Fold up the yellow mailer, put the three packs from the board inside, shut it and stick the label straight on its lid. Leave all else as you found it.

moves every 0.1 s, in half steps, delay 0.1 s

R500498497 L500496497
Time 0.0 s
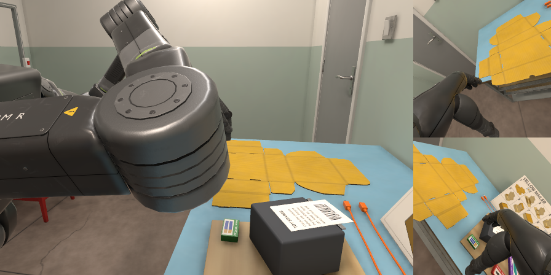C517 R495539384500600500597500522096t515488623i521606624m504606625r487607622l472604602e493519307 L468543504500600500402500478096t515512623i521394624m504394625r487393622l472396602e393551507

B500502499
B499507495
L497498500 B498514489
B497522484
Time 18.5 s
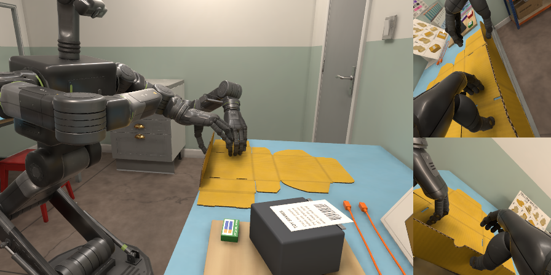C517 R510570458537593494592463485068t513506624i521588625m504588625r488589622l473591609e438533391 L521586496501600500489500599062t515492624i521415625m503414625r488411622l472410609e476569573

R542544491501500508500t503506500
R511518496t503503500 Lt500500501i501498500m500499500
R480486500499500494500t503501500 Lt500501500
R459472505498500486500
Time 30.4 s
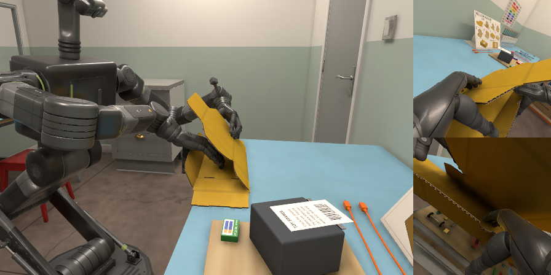C517 R497589463521598506598479502096t515487623i521605624m505611624r487607622l472604602e434535386 L511568498451553431420504559096t515511623i521396625m504396625r489394621l472397603e457579586

R496516499501500526500t500503501i500498501m500470502 L554468491484506538500m499499501
R498512499499498532500t500504501i500494502m500481503 L557474490486504539500m499498501
R500512500499498534500t500512503i500491502m499490503r500494500l500496502 L560480490489502539500m500499500r499500501
R500514500501498536500t500513503i500491502m499494502r500493500l500495503 L565488493493500540500
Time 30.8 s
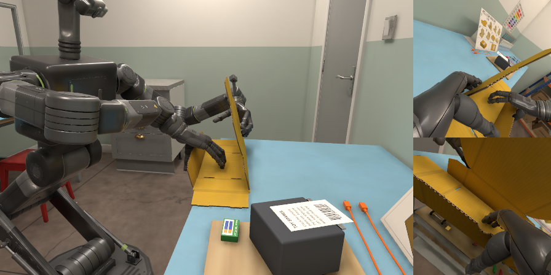C517 R498588463512599506599488503096t515491624i521600626m505607624r488604622l472603603e435532387 L522562496438532428422490562096t516512623i521395625m503394626r488395622l473399604e466577577

R500514500501500536500t500503501i500496501m500497502 L570492503495500541500r500499500
R501516498501500536500t500501500i500496500m500495502r500495500l500496502 L572498517497500540500
R502516497501498536500t500499500 L573504532503498540500
R501516496500498537500t500501500m500495502 L558506533505498531500
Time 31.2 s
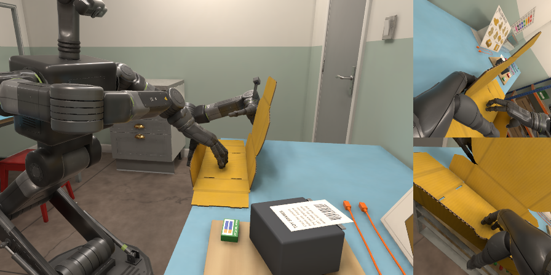C517 R499586464499600506600501503088t515498626i520596627m504605623r488597622l472598606e437528390 L534561497432513428427473563096t516513623i521395624m504394625r487394622l473399604e477571568

R501516496500498537500t500503501i500496500m500495503r500498500l501498501 L530502520504500518500
R498518496499498532500t500505501i500496500
R492522497t500506501i500496500m500496503
R490524497501500516500t500506500i500497500m500496502r500499500
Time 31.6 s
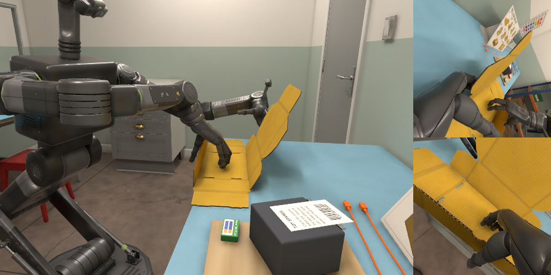C517 R501584463483598505599517504080t516501627i521591626m504601623r488594622l473595607e439526393 L541561501431505428432461562096t516513623i521395624m504394625r487394622l473399604e482565564

R487526498t500506500i500497500m500496502l500499500
Rt500506500i500496500m500495502r500498500e504506505
Rt500507500i500495500m500493503r500497500l500498501
Rt500507500i500495500m500492503
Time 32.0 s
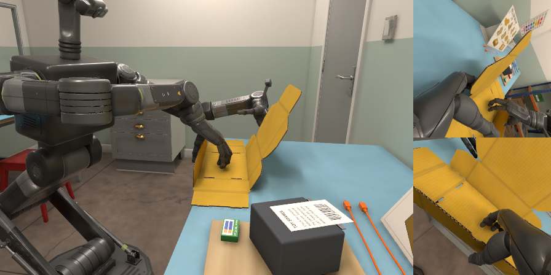C517 R501584463483598506598517504070t516509627i520586626m504601623r488592622l473593607e440525393 L541561501431505428432461562096t516513623i521395624m504394625r487394622l473399604e482566564

Rt500506499r500497500l500497501
Rt499498499i500500499r500497500l500497501
R488524499t499494498i500502499r500496500l500497501 B500498501
R491524498500502513500i500501500m500490503r499495500l500496501 B499495504
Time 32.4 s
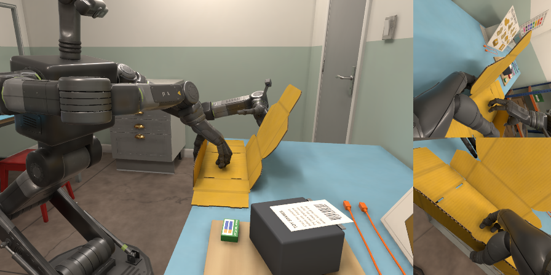C517 R501584463483598506598517504065t516512626i520583626m504600623r488588622l473590609e440525393 L541561501431505428432461562096t516513623i521395624m504394625r487394622l473399604e482566564

R491524498500504513500t500496499m500490502l500496500 B498492507
R493524500500504513500i500498500m500490502r500496500l500496500 B498490509
R494526501500504513500t500498500i500499499 B498488511
R497526500500506513500 B497487512
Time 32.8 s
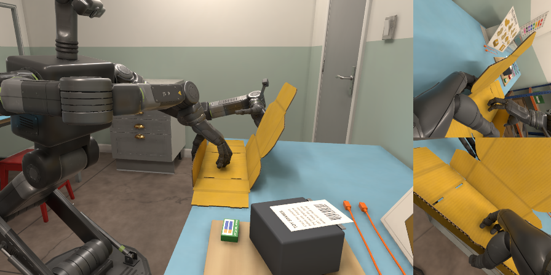C517 R501584463482598506598518504070t516507625i520583626m505600623r487583622l473585609e440525393 L539561502433505426430461560096t516513623i521395624m504394625r487394622l473399604e479566564

R497524500500506513500 B497487512
R496524502500506513500t500499500 B497487512
R496524502 B498488511
R493524502502504511500 B498490509
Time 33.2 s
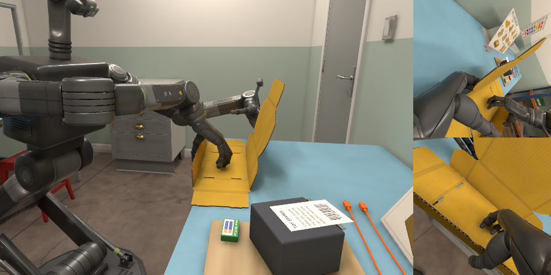C517 R501584463482598506598518504071t515505625i521583625m505600623r488582622l473584609e441525392 L536561503435505424428461558096t516513623i521395624m504394625r487394622l473399604e473566563

R492526501i500501501 Li500499499 B499493506
B499496504
hold
R486524499
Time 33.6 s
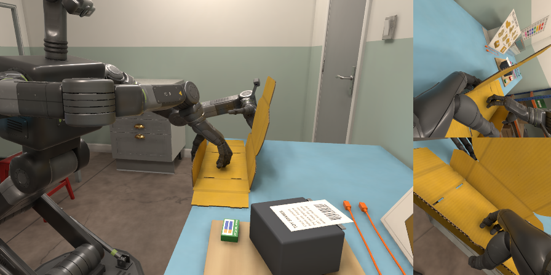C517 R501584463482598506598517505072t515505625i520584626m504600623r488582622l473584609e442525392 L534561503437505422427461557096t516513623i521397625m504393625r487394622l473399604e469566562

hold
Li500496499
Li500495498
Li500497499
